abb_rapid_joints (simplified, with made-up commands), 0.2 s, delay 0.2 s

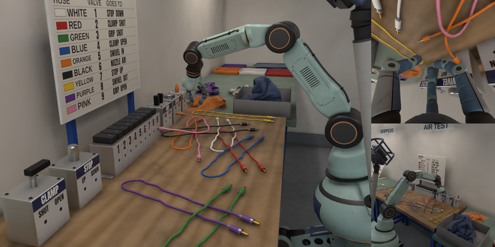R joints 12 19 76 -23 60 -18, 574 -206 97, 15 -41 -90, 96 29 3, 22, tips 0 -34 147, 10 5 146, -11 2 147. Torso joints 73. Base. Camera 179 1203 461, 28 -91 -30, -96 -29 -1
MoveAbsJ [11.6,18.9,75.8,-22.7,60.3,-18.2], v10, fine, tool0;
g_MoveTo 21.9;
Set_thumb [0.0,-34.3,146.7];
Set_index [9.8,5.4,146.4];
Set_middle [-11.2,1.6,147.5];
Set_torso [72.8];
Set_base [0.0,0.0,0.0];

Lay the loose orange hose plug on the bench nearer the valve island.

MoveAbsJ [11.4,29.5,62.2,-24.8,77.7,12.3], v300, fine, tool0;
g_MoveTo 21.7;
Set_thumb [0.0,-35.0,146.5];
Set_index [9.8,5.5,146.4];
Set_middle [-11.7,1.0,147.1];
Set_base [0.2,0.0,0.0];
